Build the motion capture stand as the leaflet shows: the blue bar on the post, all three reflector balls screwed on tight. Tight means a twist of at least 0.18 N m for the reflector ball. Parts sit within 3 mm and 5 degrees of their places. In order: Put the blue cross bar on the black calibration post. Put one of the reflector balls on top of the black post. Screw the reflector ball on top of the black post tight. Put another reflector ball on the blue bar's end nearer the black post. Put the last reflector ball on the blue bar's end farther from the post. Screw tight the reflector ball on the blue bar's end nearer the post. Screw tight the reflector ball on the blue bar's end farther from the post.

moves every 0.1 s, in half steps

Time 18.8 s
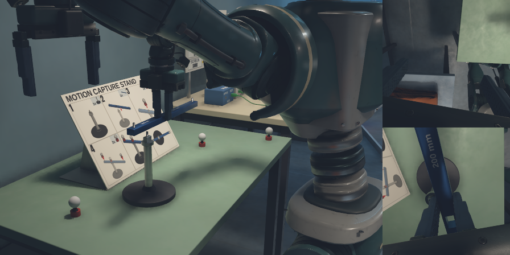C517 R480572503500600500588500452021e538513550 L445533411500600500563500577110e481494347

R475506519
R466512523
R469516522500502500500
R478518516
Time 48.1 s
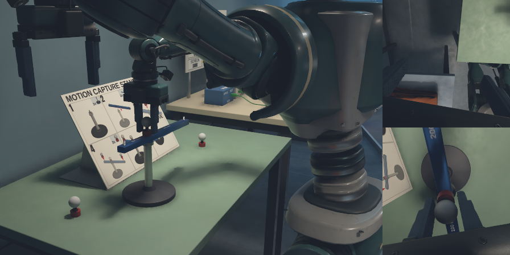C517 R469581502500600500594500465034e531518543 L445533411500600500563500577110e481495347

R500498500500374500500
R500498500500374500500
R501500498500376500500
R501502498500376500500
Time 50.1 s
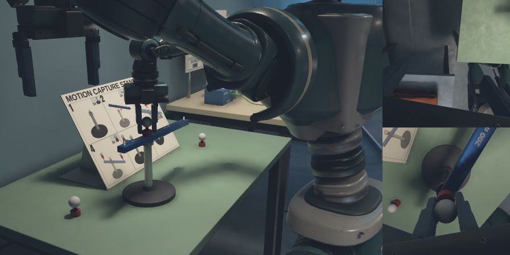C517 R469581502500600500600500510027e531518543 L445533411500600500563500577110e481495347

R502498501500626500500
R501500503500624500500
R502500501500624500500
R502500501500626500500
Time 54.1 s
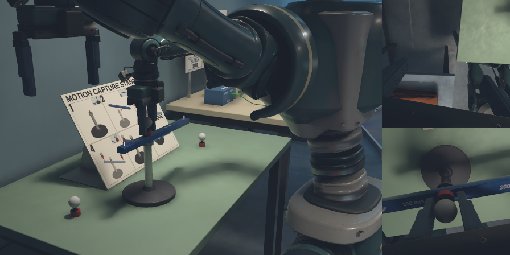C517 R469581502500600500535500594033e532520544 L445533411500600500563500577110e481495347

R500500500500474500500
R500500500500566500500
R500500500500614500500
R499502502500624500500
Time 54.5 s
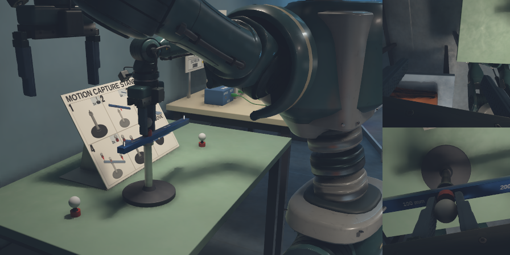C517 R469581502500600500554500584027e532520544 L445533411500600500563500577110e481495347

R499500502500626500490
R499500502500626500500
R499500502500626500500e502492501
R502500501500626500500
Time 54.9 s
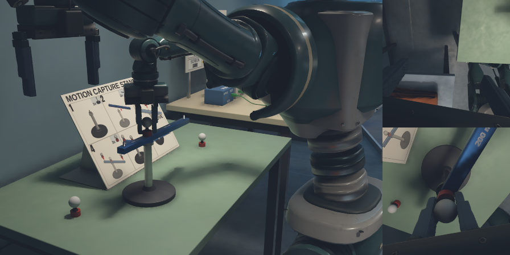C517 R469581502500600500600500509027e531519543 L445533411500600500563500577110e481494347

R502502501500624500500
R502502501500624500500
R504502502500626500500
R504502502500624500500
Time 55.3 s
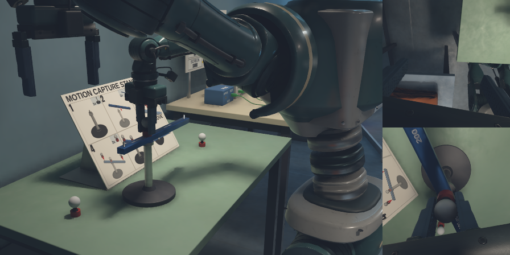C517 R469581502500600500569500428027e531518543 L445533411500600500563500577110e481494347

R504502502500624500500
R504500500500624500500e502490501
R504500500500624500500
R504500500500624500500
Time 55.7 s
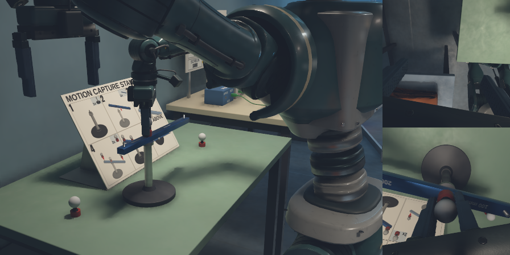C517 R469581502500600500498500400027e531517543 L445533411500600500563500577110e481495347

R505500498500626500500
R505500498500626500500
R505502498500624500500
R504502497500624500500
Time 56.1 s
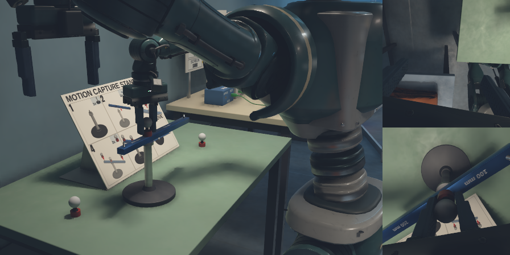C517 R469581502500600500415500448027e531516543 L445533411500600500563500577110e481495347

R504502497500626500500
R502502496500628500500
R500502500501630498500
R503502504499622497500e501486498
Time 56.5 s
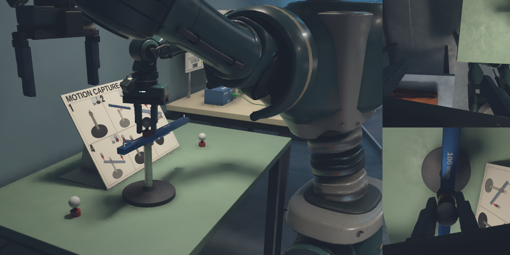C517 R469581501500600500406499533028e531514542 L445533411500600500563500577110e481495347

R504502505498578499500
R504502500500534500500
R503502499
hold
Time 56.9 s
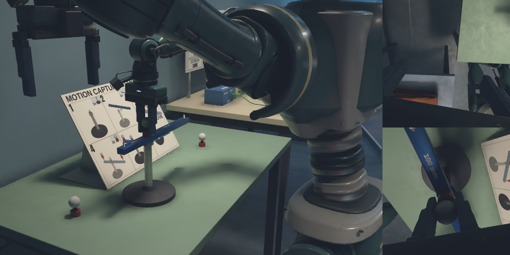C517 R469581502500600500422500563027e531513542 L445533411500600500563500577110e481494347

hold
hold
L500502500503500499500
L500506500504502497500
L501510503506502496500
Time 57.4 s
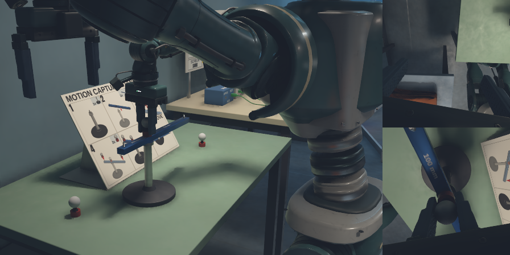C517 R469581502500600500422500563027e531513542 L445533411501600501564499577110e481496347

L501514503509502496500
L502516505512504495500
L502520510513506493500e492534494
L503522515513508493500e487542495
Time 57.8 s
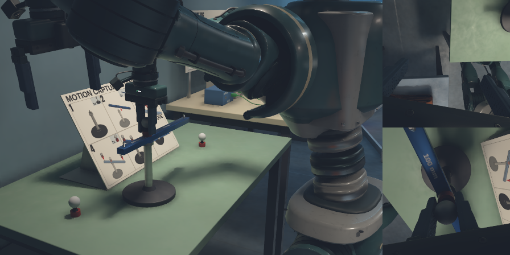C517 R469581502500600500422500563027e531513542 L445536412505599509566490575110e480501345

L503524520515510492500e486546497
L504526527515512492500e485544499
L505526534517514493500e478544507
L506524541517516493500e475546510
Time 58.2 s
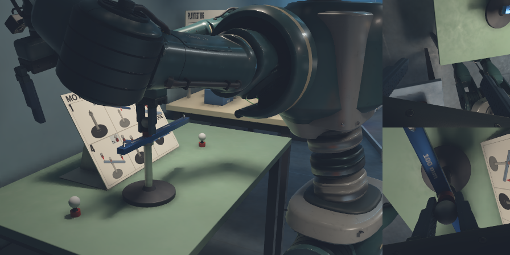C517 R469581502500600500423500563027e531513542 L446542419513597521572477566110e477510346

L510522547517520493500e467546517
L513520554515524492500e465544525
L516514562513526496500e461538532
Re501500498 L518512565513528497500e459530537
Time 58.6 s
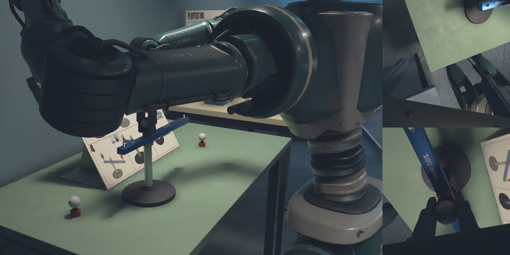C517 R469581502500600500423500563027e531513542 L448546430521594528581467549110e469520351

Re501500498 L519508568512530499500e459518542
Re502500501 L522504567510532503500e459508546
Re502500501 L523500565507532504500e459498551
Re502500501 L526498563504534506500e459490553
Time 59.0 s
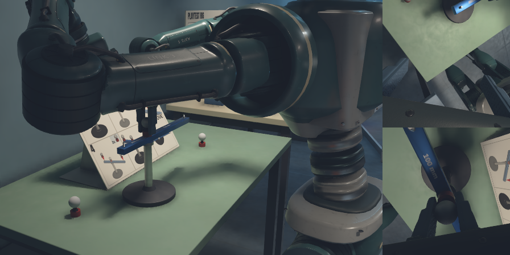C517 R469581502500600500423500563027e531512542 L452547443526592528589466530110e460522360

Re500502500 L524494559500532509500e464478553
L524492555499532511500e468468553
L521492547496528512500e473462553
L520492539495526515500e479458545
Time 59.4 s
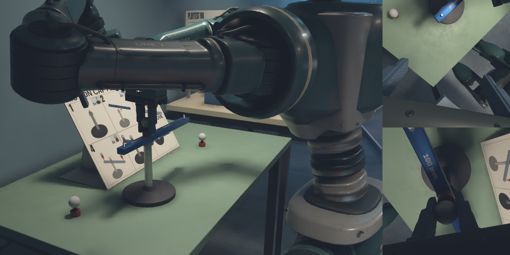C517 R469581502500600500423500564027e531513542 L457546455524595520596474507110e453516371

L517492533492524516500e485450544
L513492527492522516500e490448542
L508492520492520516500e495450536
L503490515491516518500e500450531
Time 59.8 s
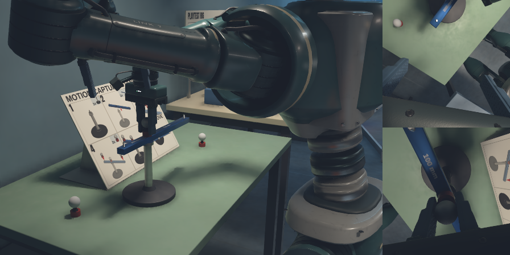C517 R469581502500600500423500564027e531513542 L460544460515598511599486493110e451506380

L500490509489514517500e503450529
L499492506490512515500e506454523
L496492503491508513500e507460517
L496492503494506512500e509464513
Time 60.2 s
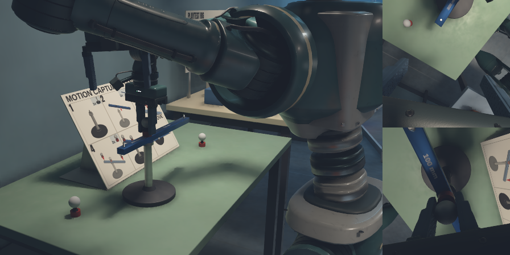C517 R469581502500600500423500564027e531513542 L459542462505600503599496486110e452496385

L495494502495504511500e508470511
L496496500495504506500
L498496499495502504500e504486505
Le504490502
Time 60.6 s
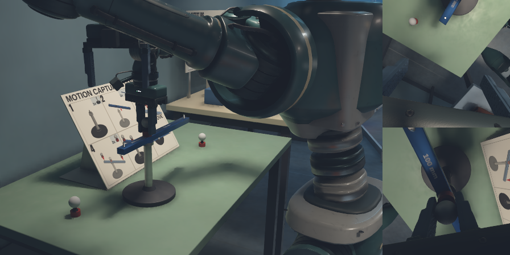C517 R469581502500600500423500564027e531513542 L459541462500600499599500484110e453491387

L500498500
hold
hold
R503502499500500500514 L489524504500492500460
R503498499500496500540 L477550506500484500500
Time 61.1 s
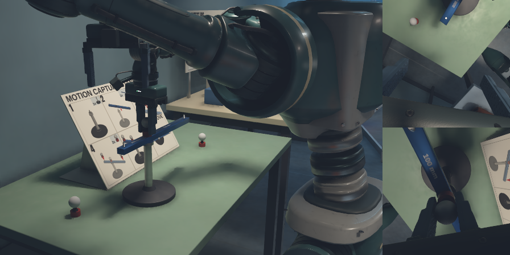C517 R469581502500600500423500564028e531513542 L458543462500600499599500486108e453491387

R501480498500480500540 L466576510500474500500
R497456501500460500532 L460590513502470501500e487526512
R500432500500440500500 L453600517502466501500e486528520
R502414501500426500500 L449602521502466501500e484530528
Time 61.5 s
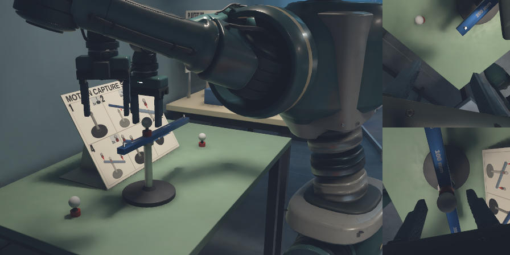C517 R469573501500600500409500542064e532509542 L449561465500600499600500507072e450497390

R502408501500420500500 L446602522500466500500e482534536
R501412503500422500500 L446604522500466500500e482538540
R502424501500440500500 L447604520502466501500e484540541
R503440499500462500500 L448604518502466501500e486540540
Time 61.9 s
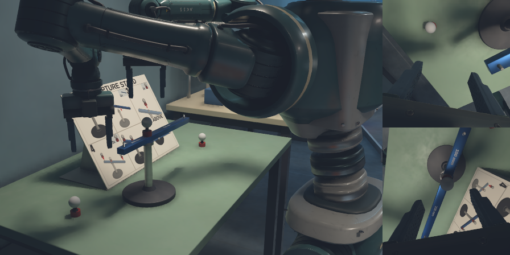C517 R469555502499600500400499490069e533502542 L438583469501600499595500531070e446505398

R501466498501482498500 L452602520502466501500
R500488500 L454600519502466501500
L460588518502466501500
R500502500500500500500 L467572517502468501500
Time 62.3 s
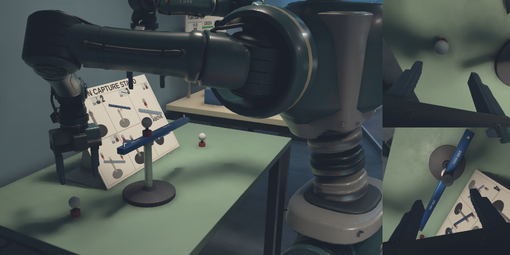C517 R470550502500600500402500482069e533500541 L430601472501600500586499551070e444515407

L475552514501474503500
L484534510501484503500
L490516506500492500500
R500500500 L496504503
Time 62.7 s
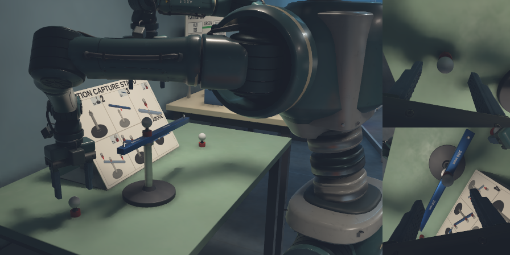C517 R470551502500600500402500482069e533500541 L425611475500600500577500564070e444520411

hold
hold
L501526498e501506507
L501550498500500500492
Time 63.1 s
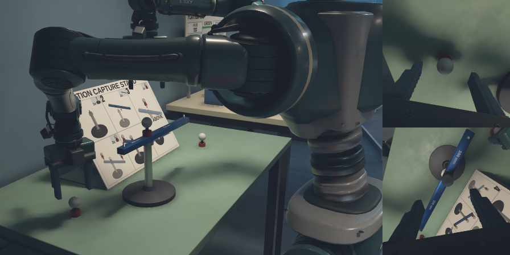C517 R470550502500600500402500482069e533500541 L425611475500600500577500564070e444520412

L501558498
L500546500502500501481
L500532500
L500520500
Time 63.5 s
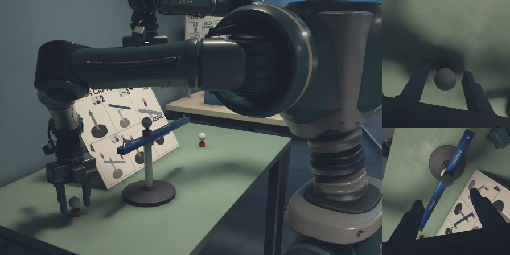C517 R470551502500600500402500482069e533500541 L425623474500600500577500564051e444526415

hold
hold
L500500500
L500500500500500500471
hold
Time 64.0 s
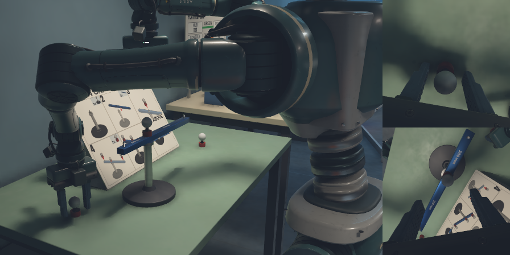C517 R470550502500600500402500482069e533500541 L425624474500600500577500564051e444527415

hold
hold
hold
hold
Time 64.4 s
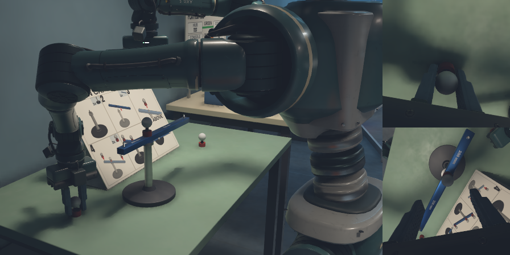C517 R470550502500600500402500482069e533500541 L425624474500600500577500564028e444527415

hold
hold
R511502526500476500500 L499472497500500500490
R522506554500448500500 L499442497
R536518583498424499500 L498412499
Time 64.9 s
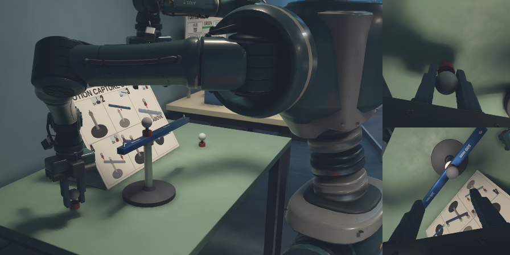C517 R473551509500600500409500459069e536501545 L425616474500600501577500564027e444524412

R544530603498408499500 L502398501e500440478
R548540614500402500500 L503388499e503436477
R546546613500400500500 L504386497e506440476
R543552609500398500500 L500384500498500499500
